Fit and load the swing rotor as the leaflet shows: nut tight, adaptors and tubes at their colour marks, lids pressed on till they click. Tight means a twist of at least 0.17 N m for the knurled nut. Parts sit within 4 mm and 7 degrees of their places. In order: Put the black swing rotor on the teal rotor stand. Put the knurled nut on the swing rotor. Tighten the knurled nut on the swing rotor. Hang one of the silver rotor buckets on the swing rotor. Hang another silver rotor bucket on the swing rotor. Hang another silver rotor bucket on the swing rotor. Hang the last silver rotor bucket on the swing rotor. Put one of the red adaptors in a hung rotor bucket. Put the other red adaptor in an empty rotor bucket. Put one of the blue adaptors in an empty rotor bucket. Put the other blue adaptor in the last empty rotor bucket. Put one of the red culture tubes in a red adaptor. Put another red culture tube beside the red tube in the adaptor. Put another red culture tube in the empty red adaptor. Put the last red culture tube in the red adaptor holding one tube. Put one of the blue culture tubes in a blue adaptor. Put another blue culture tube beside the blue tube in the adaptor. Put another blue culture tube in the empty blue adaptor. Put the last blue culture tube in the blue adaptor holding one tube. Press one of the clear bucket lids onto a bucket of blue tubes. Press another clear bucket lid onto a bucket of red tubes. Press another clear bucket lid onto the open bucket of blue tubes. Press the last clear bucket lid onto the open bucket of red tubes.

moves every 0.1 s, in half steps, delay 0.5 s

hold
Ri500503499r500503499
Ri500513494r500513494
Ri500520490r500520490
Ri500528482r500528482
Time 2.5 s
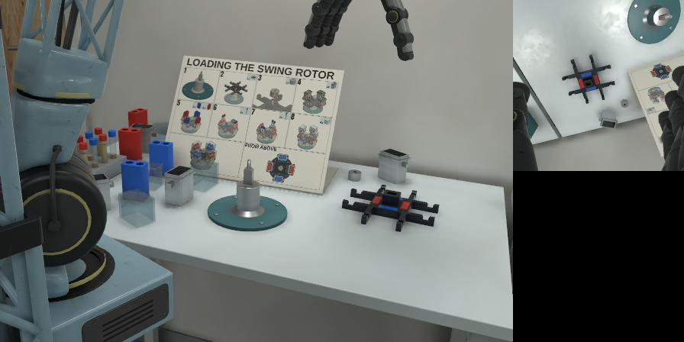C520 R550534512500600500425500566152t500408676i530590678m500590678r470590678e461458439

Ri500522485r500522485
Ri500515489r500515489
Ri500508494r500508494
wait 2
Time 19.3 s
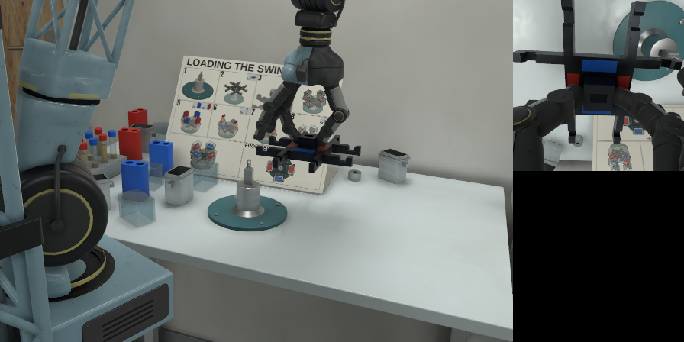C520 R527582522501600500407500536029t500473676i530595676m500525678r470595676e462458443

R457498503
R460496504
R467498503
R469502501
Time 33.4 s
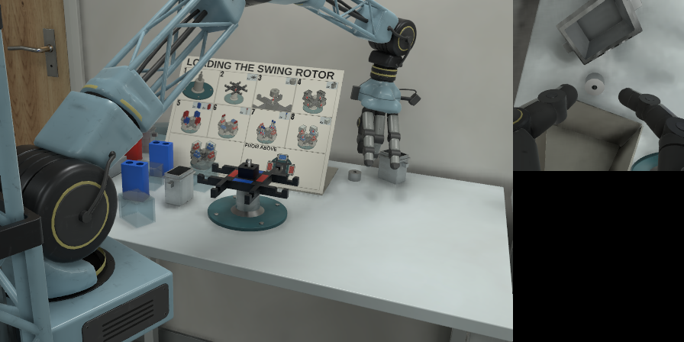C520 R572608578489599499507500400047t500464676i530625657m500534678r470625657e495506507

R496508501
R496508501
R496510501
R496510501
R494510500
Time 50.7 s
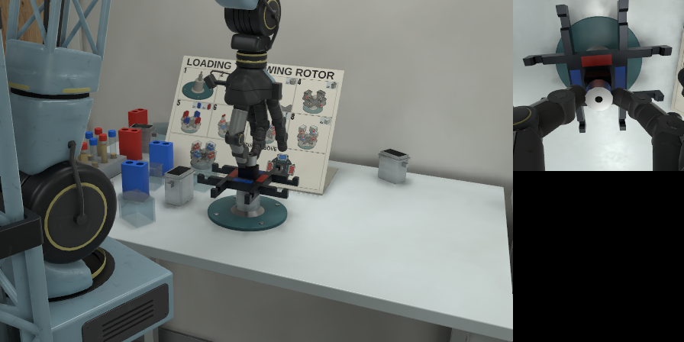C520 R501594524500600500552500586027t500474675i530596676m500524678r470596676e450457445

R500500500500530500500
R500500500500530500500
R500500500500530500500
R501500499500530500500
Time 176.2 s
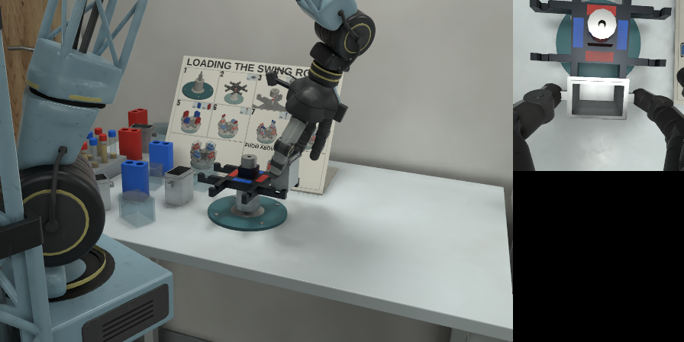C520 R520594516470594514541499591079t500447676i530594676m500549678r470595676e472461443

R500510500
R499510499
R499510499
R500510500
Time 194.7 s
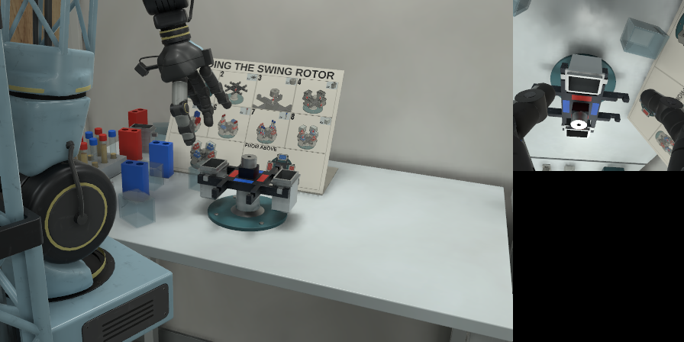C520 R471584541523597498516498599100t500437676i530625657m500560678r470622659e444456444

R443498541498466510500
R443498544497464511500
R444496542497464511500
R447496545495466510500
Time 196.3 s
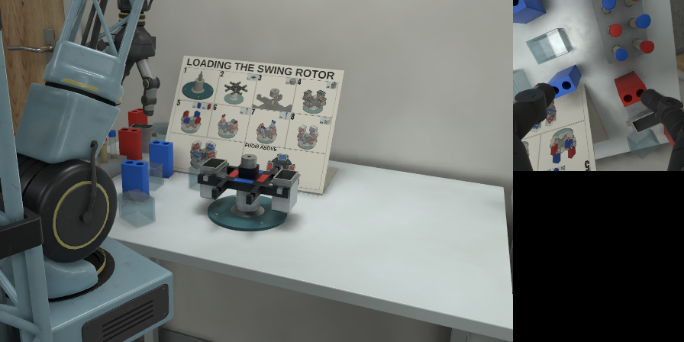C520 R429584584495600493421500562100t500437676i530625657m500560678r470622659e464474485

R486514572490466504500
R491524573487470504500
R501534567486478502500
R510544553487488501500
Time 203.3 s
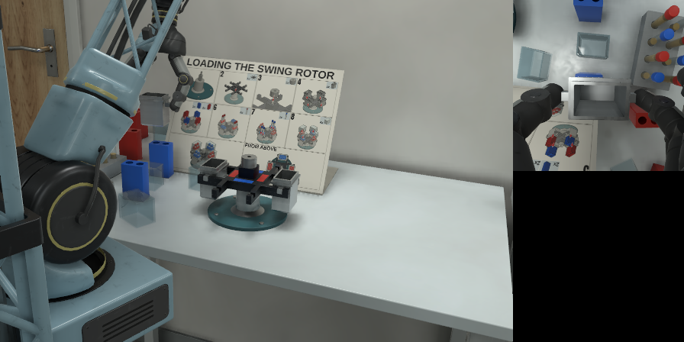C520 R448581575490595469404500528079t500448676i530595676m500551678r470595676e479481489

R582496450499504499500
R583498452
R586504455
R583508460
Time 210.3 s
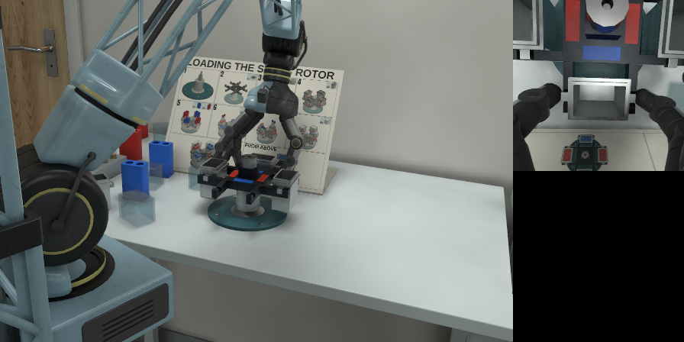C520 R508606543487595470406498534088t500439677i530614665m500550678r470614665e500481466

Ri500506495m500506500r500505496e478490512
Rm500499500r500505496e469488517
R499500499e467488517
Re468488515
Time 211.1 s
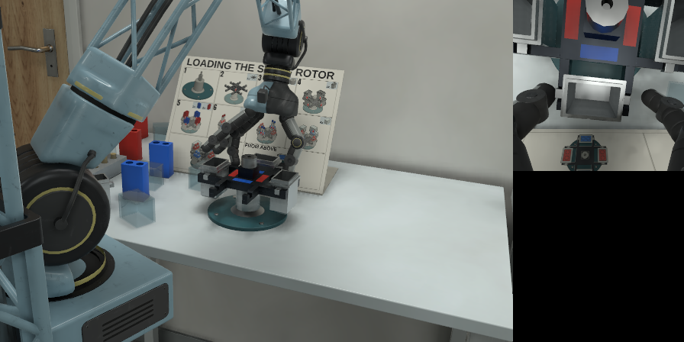C520 R508606543487595470406497534098t500439676i530625657m500560678r470623659e495479469

Re471492515
Re471494515
Re472494514
Re474496516
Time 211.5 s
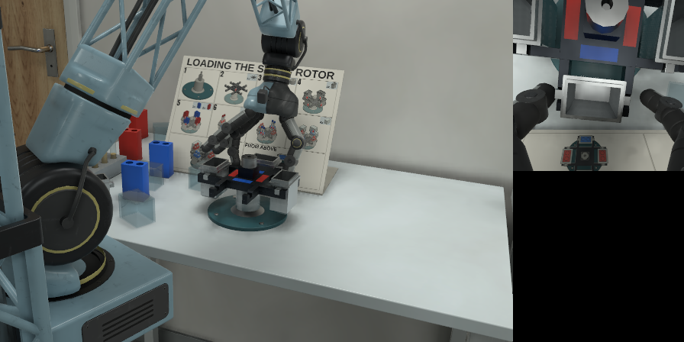C520 R508606543486595470406497534097t500439676i530625657m500560678r470623659e489476472

Re474496516
Re474496516
Re474496516
Re474498516
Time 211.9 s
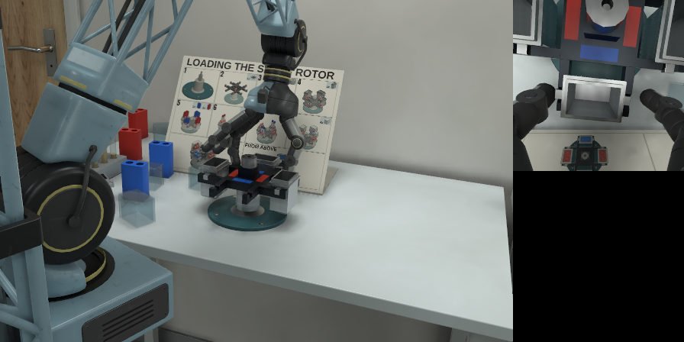C520 R508606543486595470406497534097t500439676i530625657m500560678r470623659e482475475

Re474498516
Re475498514
Re475500514
R500498500e477500513
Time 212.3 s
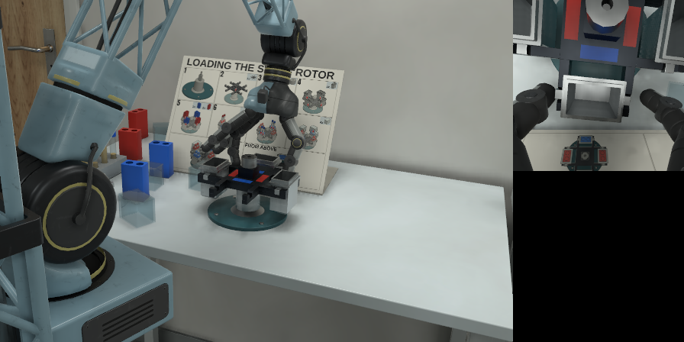C520 R508606543486595470406497534097t500439676i530625657m500560678r470623659e477474478

R500492500e484496503
R500482500501500499500
R500470500
R499458501503500497500
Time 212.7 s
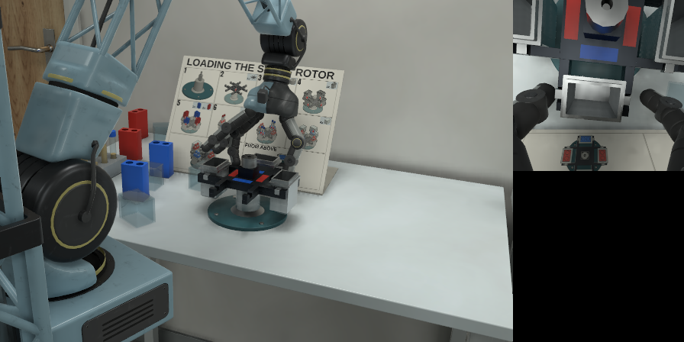C520 R508606543486595470406497534097t500439676i530625657m500560678r470623659e471474481

R500444500504500499500
R493432495506498497500
R481424491509494495500
R460428485512488495500
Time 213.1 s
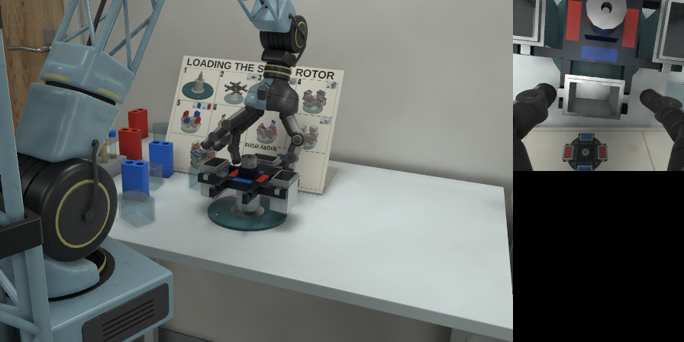C520 R508602543487595471406497534098t500439676i530625657m500560678r470623659e469472480

R439444480514482495500
R425464476516478497500
R414480473516476497500
R411490473516476497500
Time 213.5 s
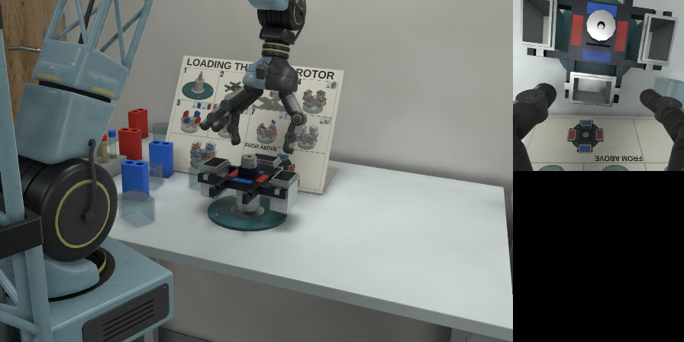C520 R506588543490596476405498532098t500439676i530625657m500560678r470623659e463466471

R411492473517476498500
R409490471518476500500
R409490474518474500500
R409492474517474501500
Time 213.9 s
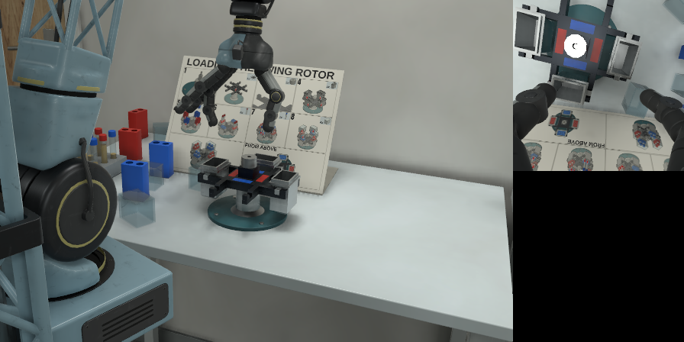C520 R491580538496599486401499517098t500439676i530625657m500560678r470623659e451458454

R411496476517474504500
R412500474517476504500
R412502477517476504500
R410502481517474507500
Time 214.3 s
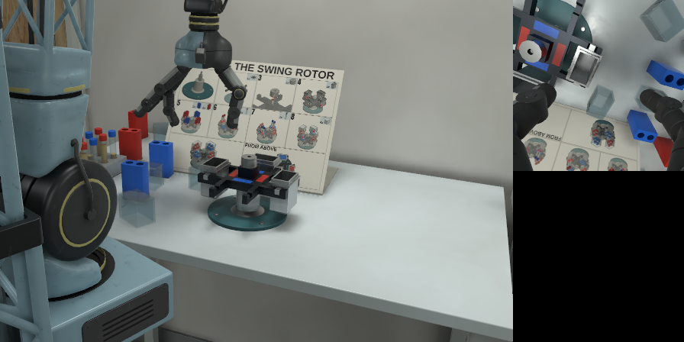C520 R471578533500600499400500498098t500439676i530625657m500560678r470623659e439454437

R413504481517474507500
R420508483514478506500
R428508486512482508500e502504460
R449506492508486506500e507504472
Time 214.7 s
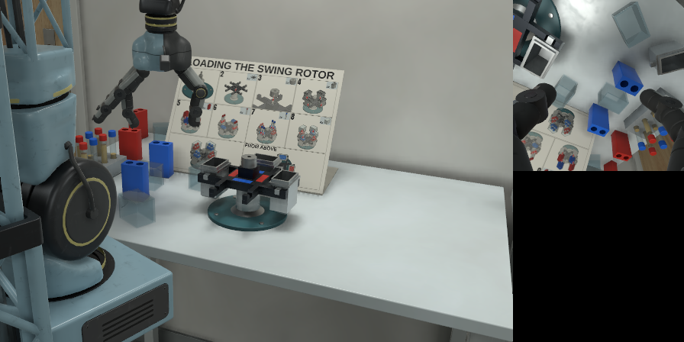C520 R452578528498599512402501479098t500439676i530625657m500560678r470623659e431454421

R476502495e505502488
R493500498501498501500
hold
hold
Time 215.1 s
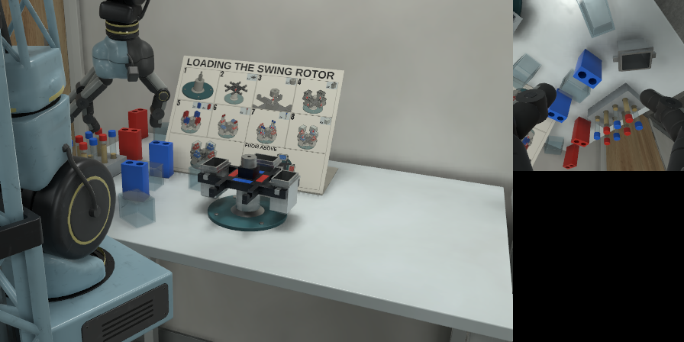C520 R434579525492597521407500463098t500439676i530625657m500560678r470623659e428455410

R501504501
R501516501e501516501
R500532500e500534500
R500538500e500542497
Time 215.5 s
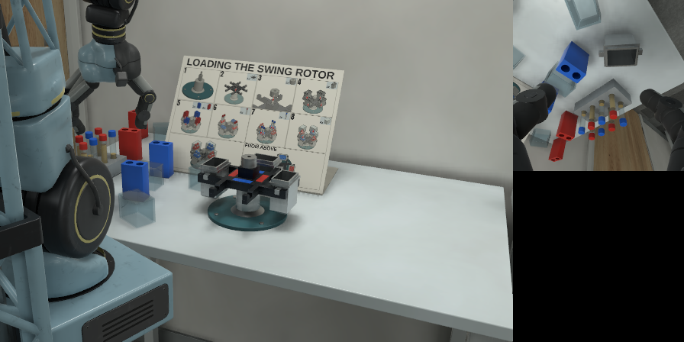C520 R431580524490597523408500460098t500439676i530625657m500560678r470623659e428455408

R500532500e499536499
R500520500e499522499
hold
hold
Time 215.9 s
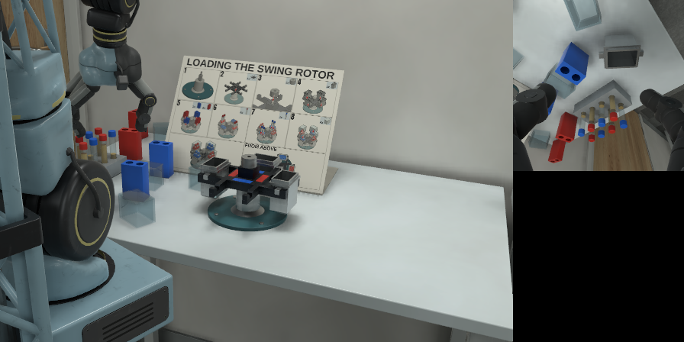C520 R431584524490597523408500460098t500439676i530625657m500560678r470623659e429459408

hold
hold
hold
R501500501
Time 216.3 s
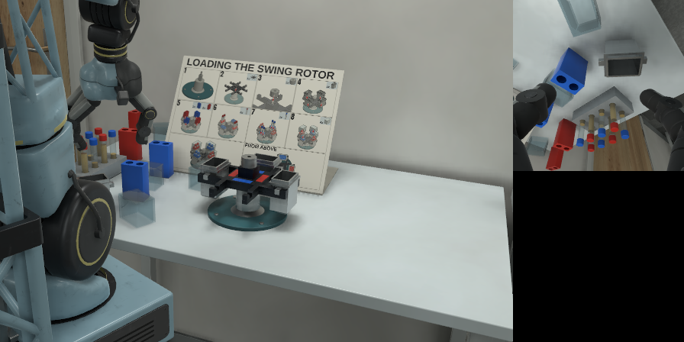C520 R431588524490597523408500460098t500439676i530625657m500560678r470623659e428464408

R505500506 B497500500
R508500509 B494500500
R509500510 B492500500
R513500515 B490500500
R517500519 B487500500
R517500519 B486500500
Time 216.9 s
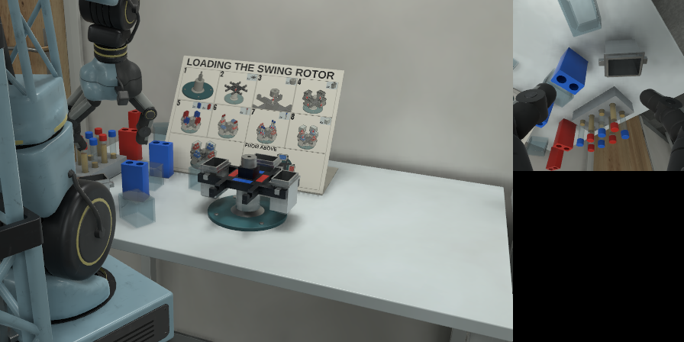C520 R431588524490597523408500460098t500439676i530625657m500560678r470623659e428463408

R519500521 B485500500
R520500522 B485500500
R519500521 B485500500
R519500521 B486500500
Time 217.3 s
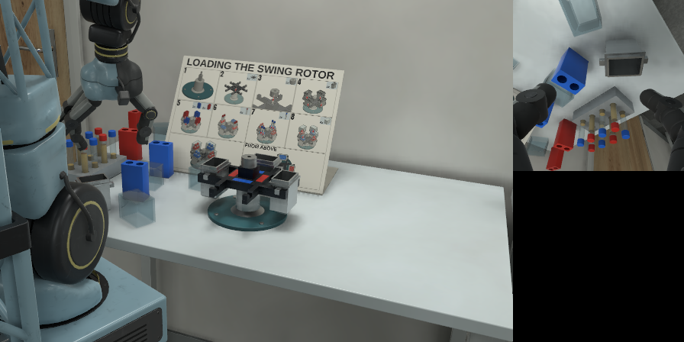C520 R431588524490597523408500460098t500439676i530625657m500560678r470623659e426463409

R518500516 B488500500
R513500515 B490500500
R511500512 B492500500
R507500507 B494500500
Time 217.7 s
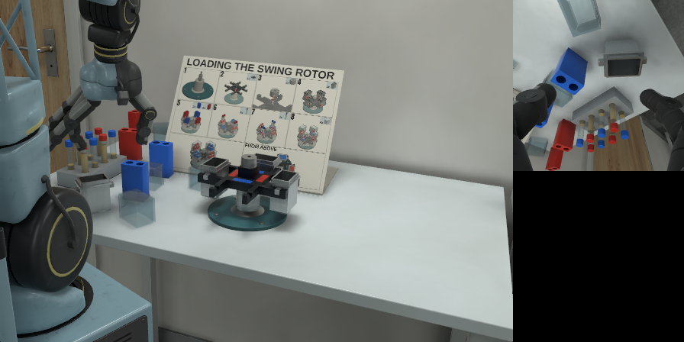C520 R431588524490597523408500460098t500439676i530625657m500560678r470623659e424463409

hold
R501500501
hold
hold
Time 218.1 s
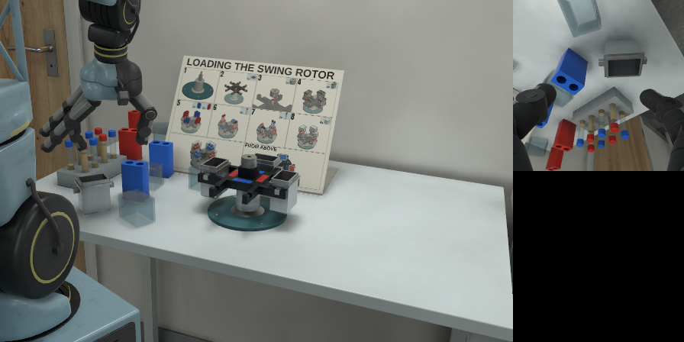C520 R431588524490597523408500460098t500439676i530625657m500560678r470623659e422462410

R496502498
R493508498501498501500t500501500i500499501m500498500
R486512496504494502500t500504500i500496503m500493500r500500499
R480516496506492503500t500501500i500500501m500499500r500502498
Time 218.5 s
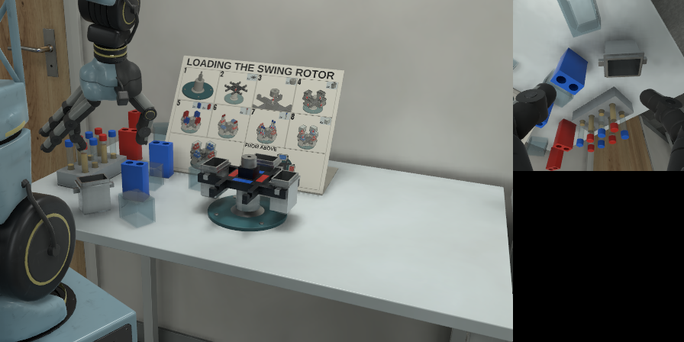C520 R431588524490597523408500460098t500439676i530625657m500560678r470623659e422462410

R475520493506492503500t500504500i500499501m500495500r500501499
R472526493508492503500t500499500i500502498m500502500r500505496
R469530493508490503500i500501499
R474532492506490503500t500499500
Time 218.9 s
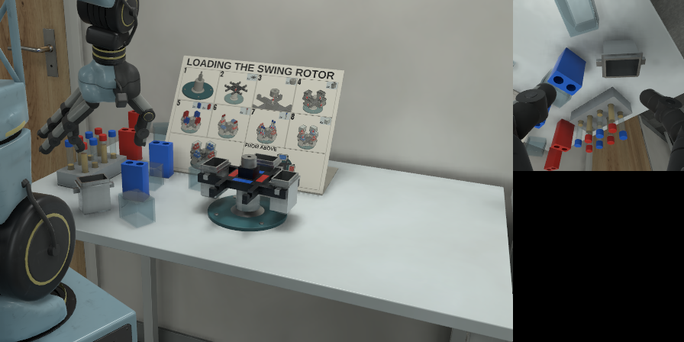C520 R430590524489596524409500458095t500439676i530624657m500558678r470622659e422462410

R482532495504494504500
R492530497
R497526497503498500500
R499522499
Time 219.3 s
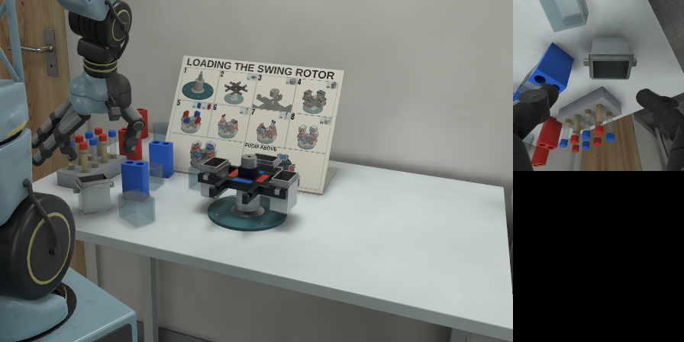C520 R423595522485595528412500453092t500441676i530624657m500556678r470623658e422462409

R500514500500500500500
R500510500
hold
hold
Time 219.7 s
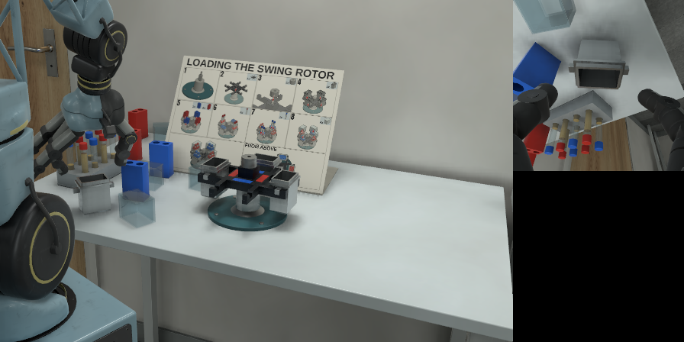C520 R421602522483594530413500450094t500440676i530624657m500557678r470625657e423462413

R501500499
hold
R500500500
R499504501
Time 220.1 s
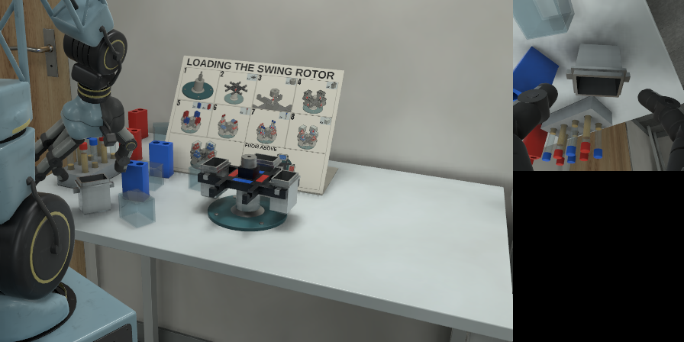C520 R421604522483594530414500450094t500440676i530624657m500557678r470625657e423462415

R500506500
R500508500
R501510499
R501512499
R501512499
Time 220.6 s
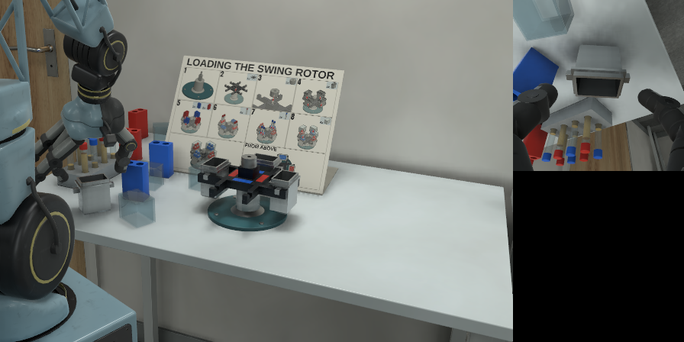C520 R421604522483594530413500450094t500440676i530624657m500557678r470625657e423462415

R500512500
R501512501
R501512501
R500510500
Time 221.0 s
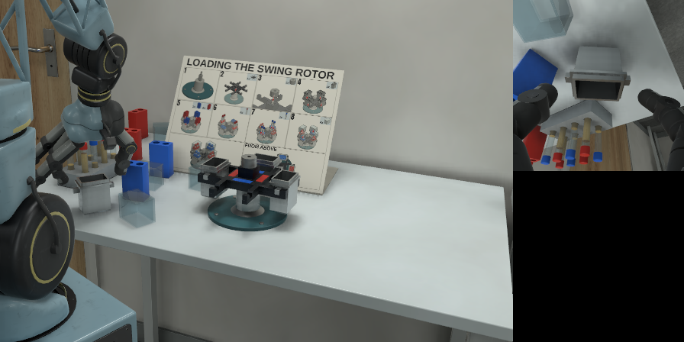C520 R421606521483594530413500450094t500440676i530624657m500557678r470625657e424462417

R500510500
R500512500
R500512500
R499512499
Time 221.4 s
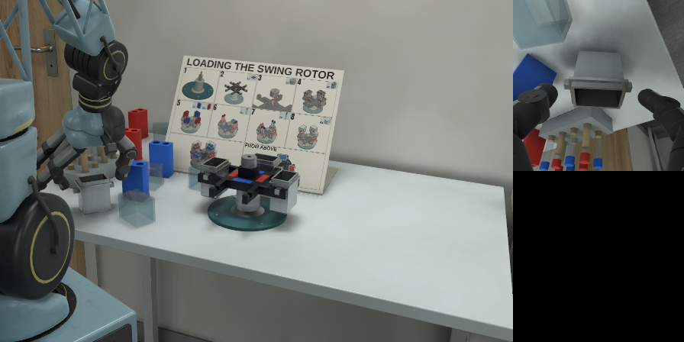C520 R421609522483594530413500450094t500440676i530624657m500557678r470625657e424463420

R499508499
R500506500
R500504500
hold
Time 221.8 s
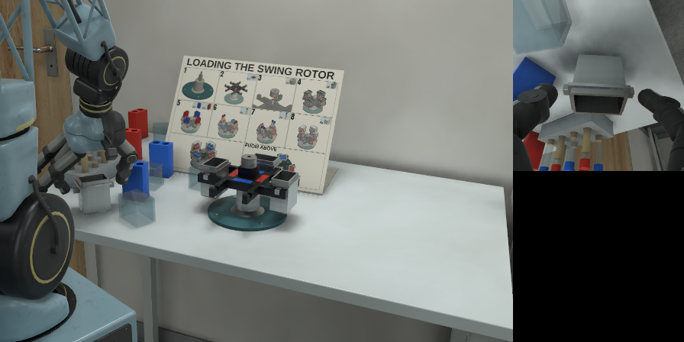C520 R421611522483594530413500450094t500440676i530624657m500557678r470625657e425463422

hold
hold
R500498500t500503500m500497500
R500496500t500505500m500495500
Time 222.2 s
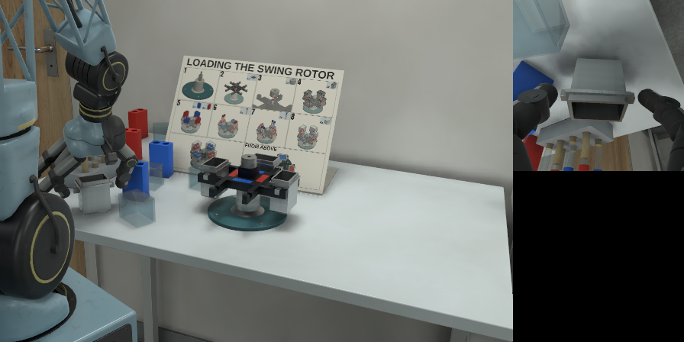C520 R421613522483594530414500450094t500440676i530624657m500557678r470625657e425463423

hold
Rm500495500
Rt500503500m500495500
Rt500504500
R500494500t500505500m500497500
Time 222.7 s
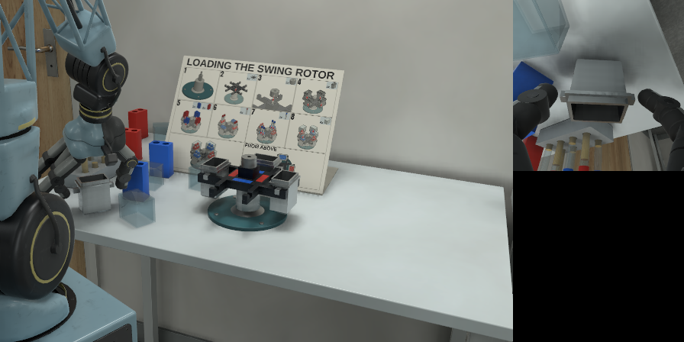C520 R421613522483594530413500450092t500441676i530624657m500556678r470625657e425463423

R500486500t500501500r500499500
R500474500t500503500i500497503m500493499r500497502
R500464500t500506500i500494505m500487499r500493506
R499450501t500508500i500493506m500487499r500492506
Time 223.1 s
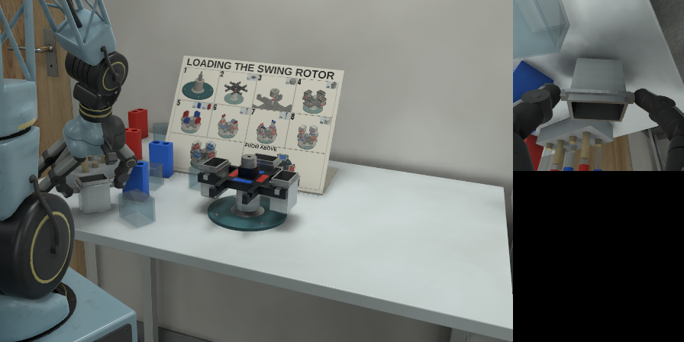C520 R421613522483594530413500450082t500445676i530624657m500551678r470625657e425463423

R500440500t500510499i500492506m500488499r500492506
R511434498500504500500t500499500i500505496m500507501r500505496e480500445
R500516500500500500500t500497500r500508494e503500516
hold
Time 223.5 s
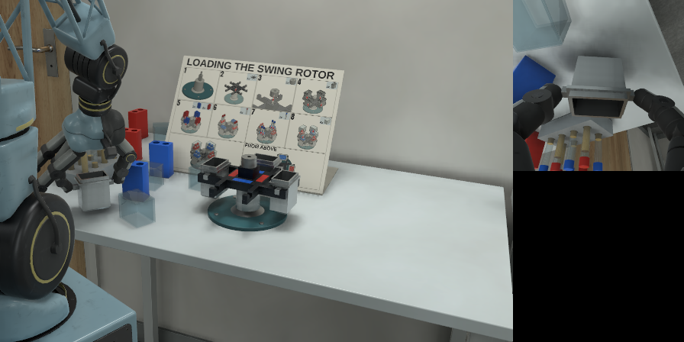C520 R421608522483594530414500450076t500448676i530622659m500546678r470622659e424462418

R494530505r500503497
hold
Rr500501499
hold
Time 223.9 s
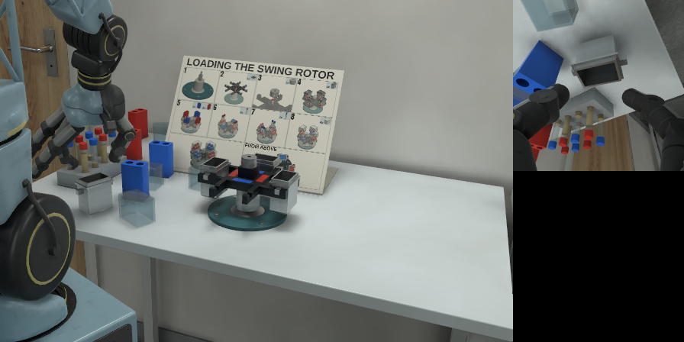C520 R421600521483594531413501451068t500452676i530622659m500544678r470622660e422462412

R501500499500498500500
R500500500500494500500
R501502501500490500500
R501500501500488500500
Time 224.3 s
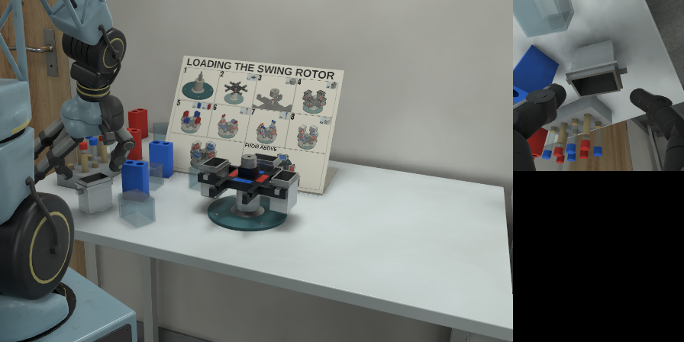C520 R421603522483594530413500450074t500450676i530624657m500548678r470624657e423462414

R503500500500486500500
R503502500500484500500
R504504502500484500500
R504504502500486500500
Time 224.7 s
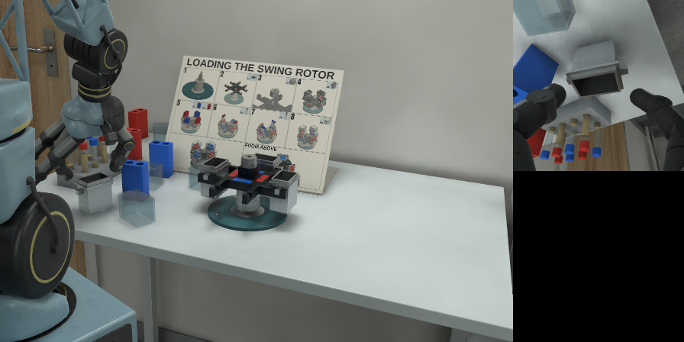C520 R421604522482594529416500446074t500450676i530624657m500548678r470625657e423462415

R503506500500486500500
R500510500500490500500
R500512500500494500500
R500512500
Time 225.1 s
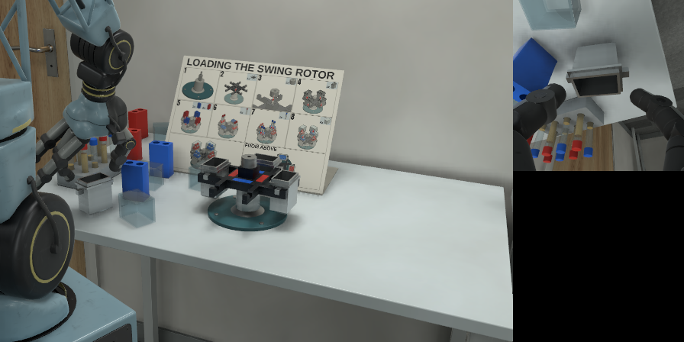C520 R421604522479594527422500437074t500450676i530624657m500548678r470625657e424462417

R500510500
R500508500
R500504500
hold
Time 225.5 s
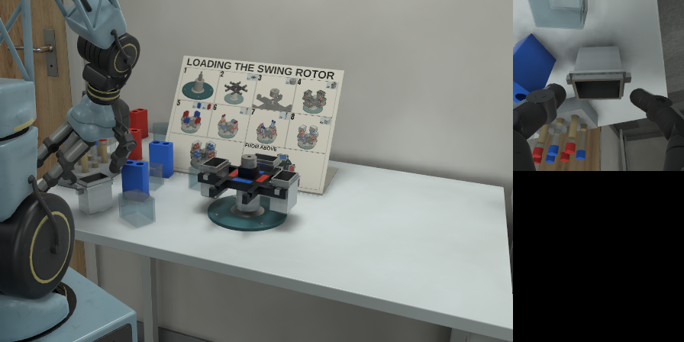C520 R421606522477594525427500431074t500450676i530624657m500548678r470625657e425463420

hold
Rt500501500m500499500
Rt500505500m500495500
hold
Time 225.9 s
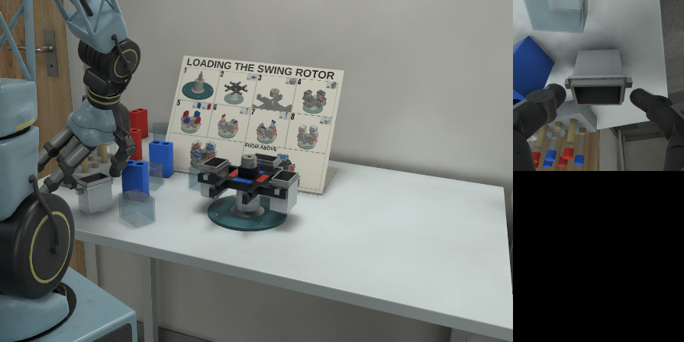C520 R421608522477594525428500431074t500450676i530624657m500548678r470625657e425463422

Rt500505500m500495500
Rt500505500m500495500
Rt500505500m500495500
Rt500505500m500495500
Rt500505500m500494500
Rt500501500m500500499
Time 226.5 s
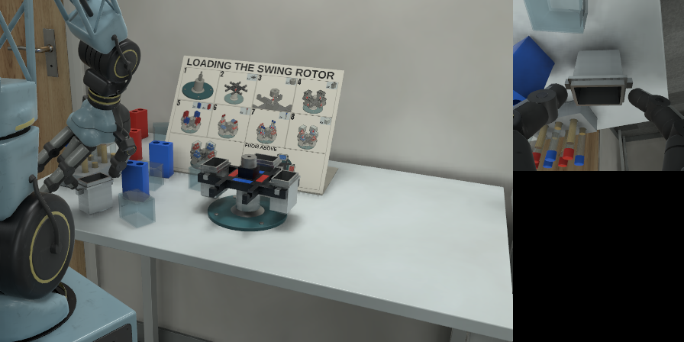C520 R421608522477594525427501431067t500453676i530624657m500544678r470625657e425463422

Rt500503500i500499501m500495499r500498502
Rt500504499i500494505m500493498r500493506
Ri500493506
Rt500504499i500493506r500492506
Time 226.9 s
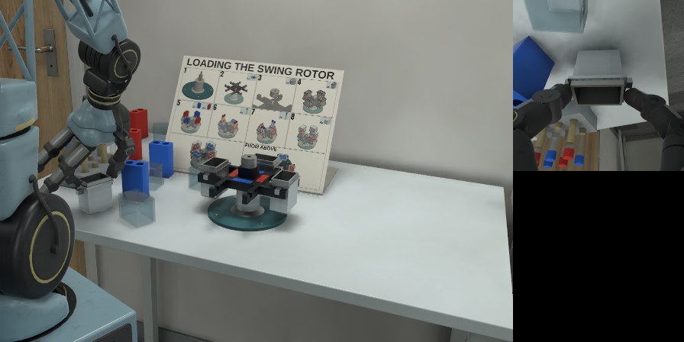C520 R421607522477594525427501431058t500458676i530624657m500539679r470625657e425463422

Ri500492506r500492506
Rr500492506
Rr500492505
R499500499500504500500i500495503r500493504
R500500497500506500500
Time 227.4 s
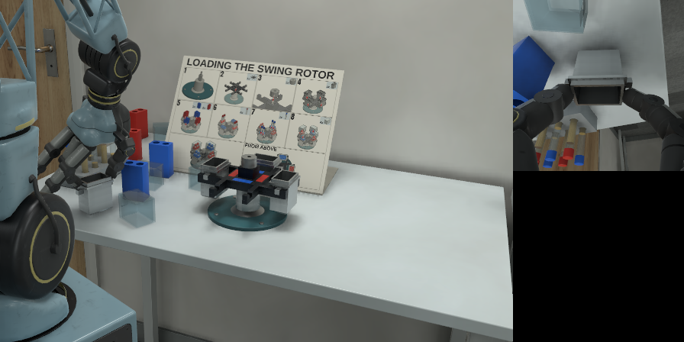C520 R421607522477594525427500431056t500459676i530618662m500538678r470618662e425463422

R499500496500510500500i500495503r500497502
R497500497500514500500i500495503
R497500497500516500500
R499500496500514500500
